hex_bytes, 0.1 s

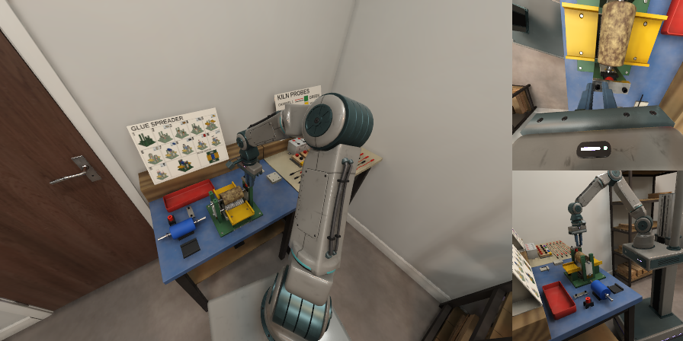R -28 550 544, 0 100 1, -67 0 74, 16. Base. Camera 1543, 0 66 75, 100 0 0

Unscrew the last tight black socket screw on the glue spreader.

8008008008037F9AD1D9B800800800
